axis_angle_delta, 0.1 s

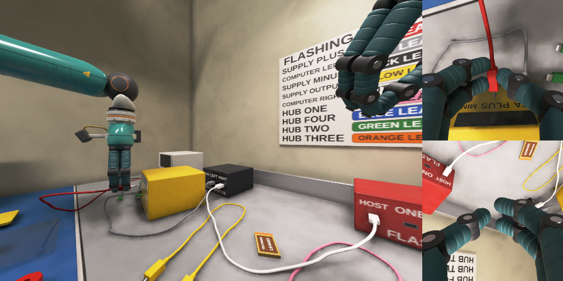R 423 -6 234, 41 32 -85, -57 82 3, 4, tips 0 -11 146, 12 10 147, -12 10 147. L 321 433 80, -1 0 -100, 45 89 -1, 5, tips 0 12 145, 12 -10 146, -12 -10 146. Base. Head 36 0. Camera 172 53 187, 81 59 0, 59 -81 0

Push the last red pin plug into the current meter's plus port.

right position: 0.5 5.0 -0.6; rotation: 0.44 -0.60 0.66 6.0; gripper: 0.4; thumb: 0.0 0.0 0.0; index: 0.0 0.0 0.0; middle: 0.0 0.0 0.0
left position: 0.1 -0.2 -1.1; rotation: -0.03 -0.96 -0.26 0.1; gripper: 0.0; thumb: 0.0 -1.2 -0.5; index: 0.0 0.9 -0.4; middle: 0.0 0.9 -0.4
base: 0.0 0.0 0.0
head: -0.1 0.0
